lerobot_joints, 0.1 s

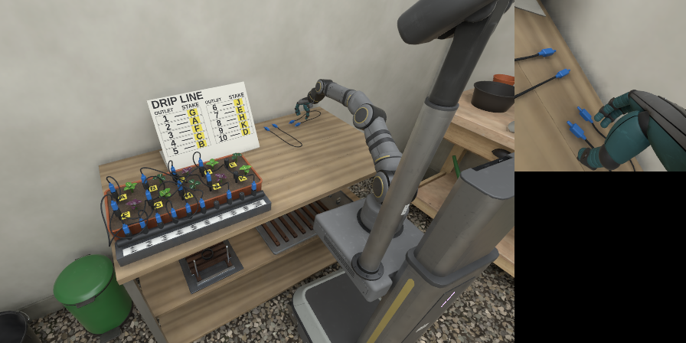R joints 21 60 30 40 -16 45 -25, 713 -74 903, 7 -10 -99, 96 28 4, 41, tips 13 12 104, 18 66 105, 4 66 105. Torso joints 466. Base. Camera -341 631 1544, 71 -31 -63, -40 -92 0
{"j1.pos": 21.0, "j2.pos": 60.4, "j3.pos": 29.7, "j4.pos": 40.4, "j5.pos": -16.3, "j6.pos": 44.8, "j7.pos": -25.2, "grip.pos": 51, "thumb_x.pos": 13.0, "thumb_y.pos": 12.2, "thumb_z.pos": 103.9, "index_x.pos": 18.0, "index_y.pos": 66.2, "index_z.pos": 105.2, "middle_x.pos": 3.7, "middle_y.pos": 66.4, "middle_z.pos": 105.1, "t1.pos": 466.3, "forward.pos": 0.0, "left.pos": 0.0, "turn_left.pos": 0.0}

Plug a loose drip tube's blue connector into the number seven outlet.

{"j1.pos": 17.2, "j2.pos": 70.6, "j3.pos": 29.1, "j4.pos": 27.6, "j5.pos": -16.7, "j6.pos": 46.1, "j7.pos": -27.5, "grip.pos": 51, "thumb_x.pos": 13.2, "thumb_y.pos": 12.5, "thumb_z.pos": 103.9, "index_x.pos": 18.1, "index_y.pos": 66.8, "index_z.pos": 105.2, "middle_x.pos": 3.7, "middle_y.pos": 66.2, "middle_z.pos": 105.1, "t1.pos": 466.3, "forward.pos": 0.0, "left.pos": 0.0, "turn_left.pos": 0.0}
